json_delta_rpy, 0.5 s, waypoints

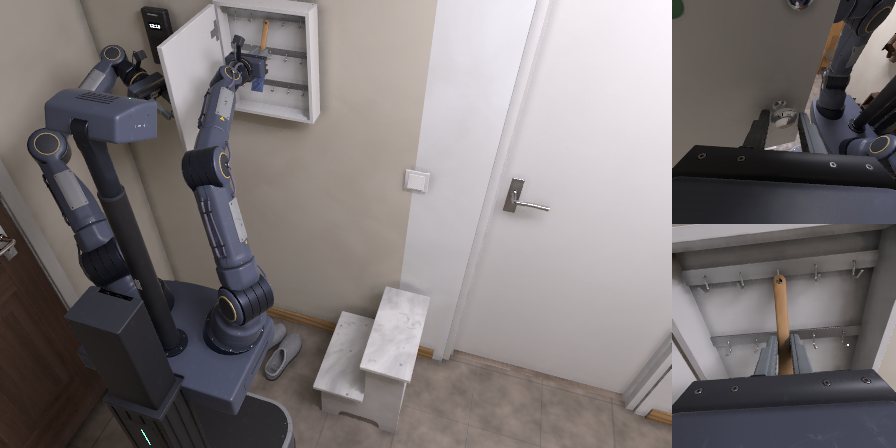R 686 -1 1484, 100 0 -7, 0 -100 0, 17. L 438 168 1396, -23 -87 -44, -97 26 -1, 36. Camera -620 -662 2156, 69 23 -69, 31 -95 0

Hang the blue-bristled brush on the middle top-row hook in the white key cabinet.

{"right": {"position": {"x": 21.5, "y": -1.4, "z": -14.0}, "rotation": {"roll": 0.0, "pitch": -14.5, "yaw": -0.4}, "grip": 0.00}, "left": {"position": {"x": -2.6, "y": 0.7, "z": -2.0}, "rotation": {"roll": 0.6, "pitch": 0.6, "yaw": 0.0}, "grip": 0.00}}
